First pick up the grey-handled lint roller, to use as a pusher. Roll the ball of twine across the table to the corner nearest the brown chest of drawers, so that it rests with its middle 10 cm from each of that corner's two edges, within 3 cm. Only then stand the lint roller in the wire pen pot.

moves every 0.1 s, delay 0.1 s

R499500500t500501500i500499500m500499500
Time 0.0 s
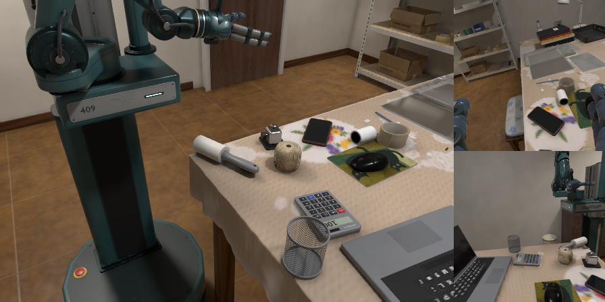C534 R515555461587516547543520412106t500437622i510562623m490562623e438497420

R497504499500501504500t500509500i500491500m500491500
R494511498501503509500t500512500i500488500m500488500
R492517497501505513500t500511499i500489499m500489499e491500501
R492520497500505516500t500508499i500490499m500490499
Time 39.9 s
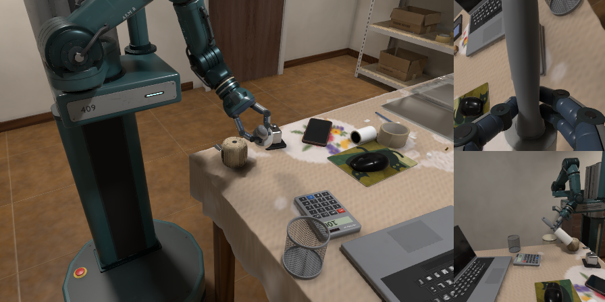C534 R522609427561563453421553469011t500487621i510511622m490513623e467521440

R507482468483493499500
R507484467483493499500
R507485468483493499500
R507485467483493499500
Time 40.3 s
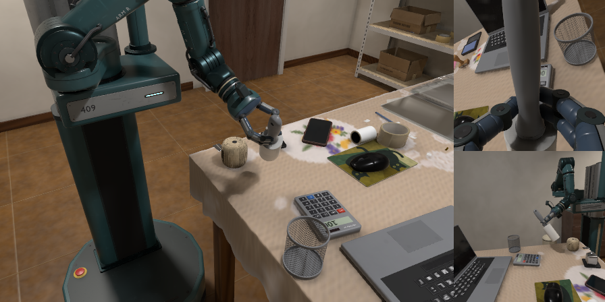C534 R526601412567550445426543449011t500487621i510511622m490513623e467519434

R507484467483493499500
R507484468483493499500
R507485468483493499500
R507485467483493499500
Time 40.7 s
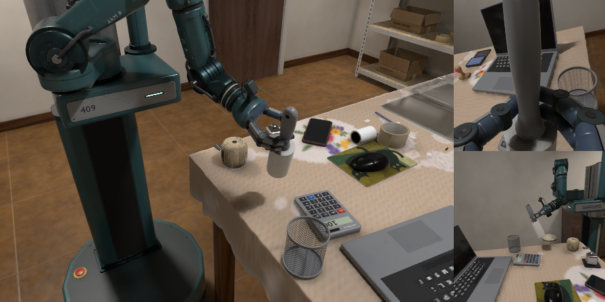C534 R531594398574534442433528431010t500487621i510511622m490513623e469520426

R507486464484493499500
R508489461485494499500
R508494459486494499500
R508499460489495499500
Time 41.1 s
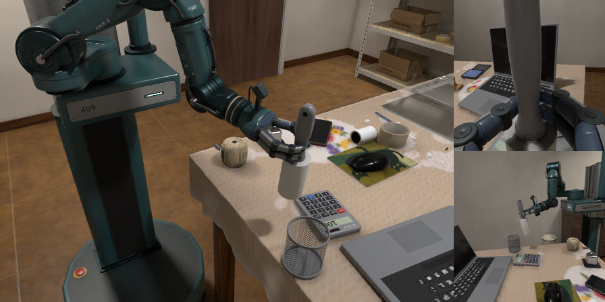C534 R535588381580519443440511420010t500487621i510511622m490513623e469523415

R507502464492497500500
R505503473495498500500
R503502483497498499500
R501500492
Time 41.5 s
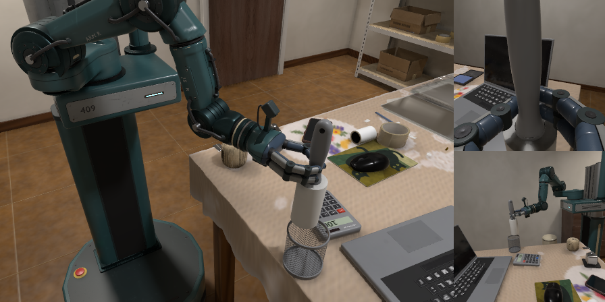C534 R539590367582512445444502417010t500487621i510511622m490513623e470529403

R499499498
R498499500500500500500
hold
R499500500
R501506500499500500500
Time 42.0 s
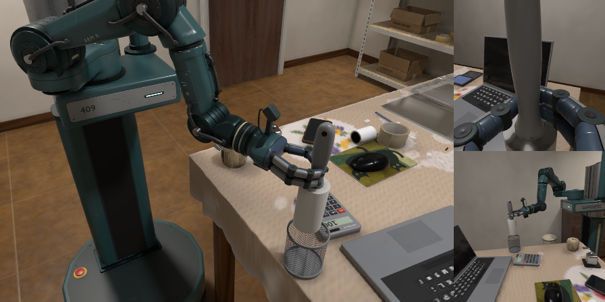C534 R539590365583511445445501417010t500487621i510511622m490513623e470530401

R502513500498500499500
R501517500498500499500
R499519501t500526485m500474485
R498524501
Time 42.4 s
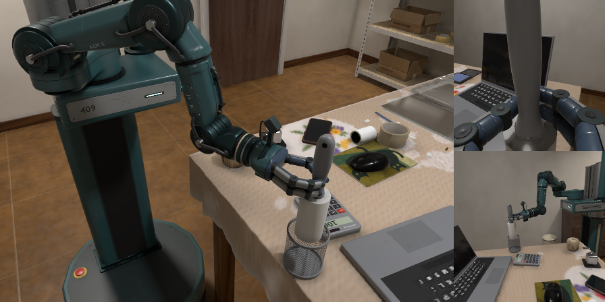C534 R540596365583509445445500417010t500487621i510511622m490513623e473535400

R498529501
R499531501
R499530500
R498524500
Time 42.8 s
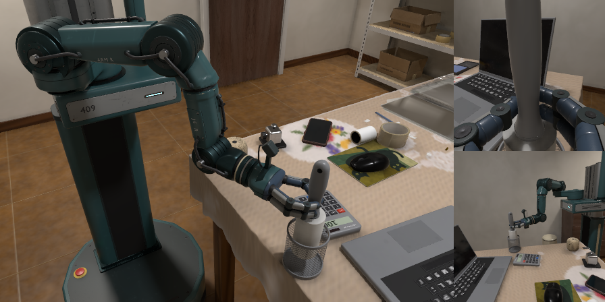C534 R540609365583509445445500417010t500487621i510511622m490512622e477547400

R498517501
R498512501
R499509501
R499505500
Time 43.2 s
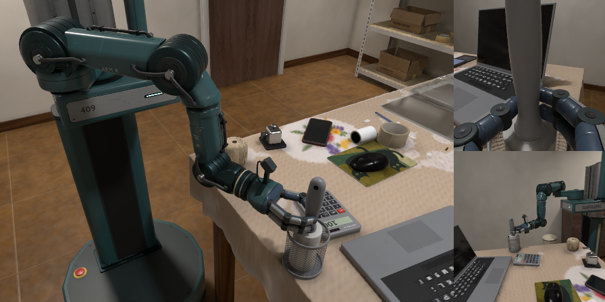C534 R540617365583509445445500417010t500487621i510511622m490512622e479555399

hold
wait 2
Rt500520490i500482492m500480490
Rt500507498i500494498m500493498
Rt500499500i500501500m500501500
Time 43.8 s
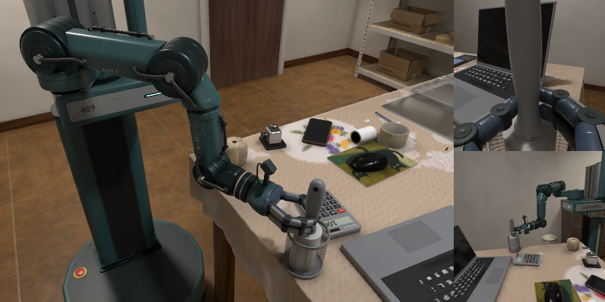C534 R540618365583509445445500417010t500486621i510511622m490512622e479557399

Rt500498500i500502500m500502500
Rt500498500i500503500m500503500
Rt500497500i500504500m500504500
Rt500487500i500514500m500513500
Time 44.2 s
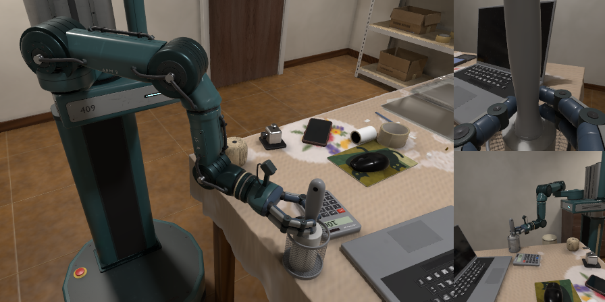C534 R540618365583509445445500417016t500483621i510513623m490515623e479557399

Rt500479500i500522500m500520500
Rt500473500i500527500m500526500
Rt500480500i500523500m500522500
Rt500488500
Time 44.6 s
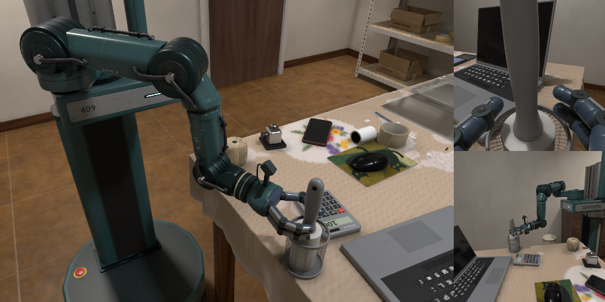C534 R540618365583510445445500417053t500464622i510532623m490533624e479557399

hold
hold
hold
hold
hold
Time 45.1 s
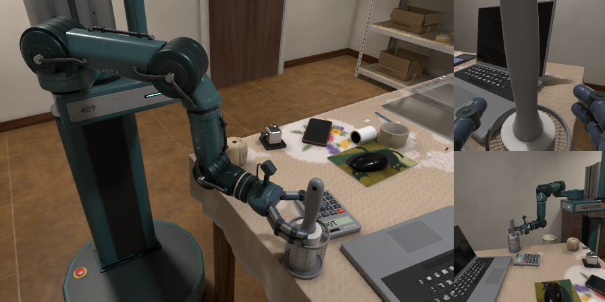C534 R540618365583510445445500417079t500453622i510547623m490547623e479557399

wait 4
R497499502
R489497507
R480494513
R474490518502500503500
R473487518505500507500
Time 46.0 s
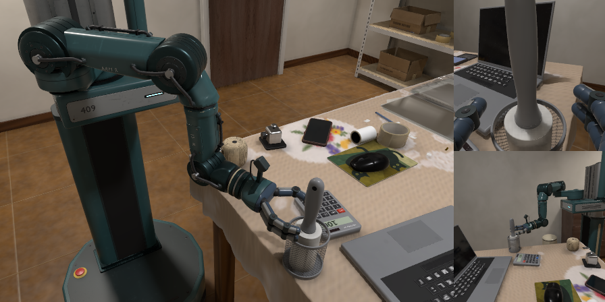C534 R536617368583510445445500417079t500453622i510547623m490547623e478555401

R477485515507500511500
R482485512509500514500
R486485510510500515500
R488485508510500514500
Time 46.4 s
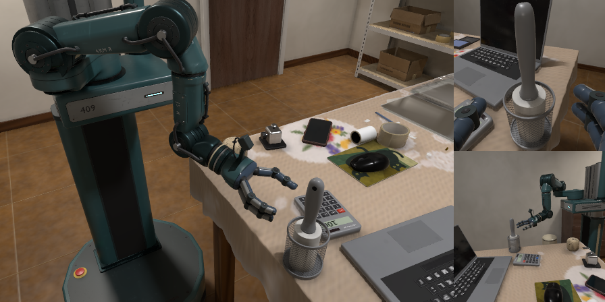C534 R526611375580528447445500416079t500453622i510547623m490547623e474538405

R489488507509500512500
R491491505507500510500
R495494503
hold
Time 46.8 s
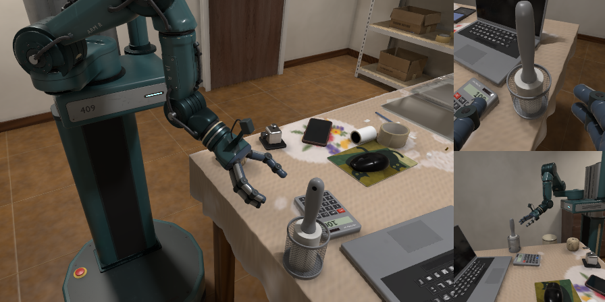C534 R521607378573549452445500416079t500453622i510547623m490547623e469522406

hold
hold
hold
hold
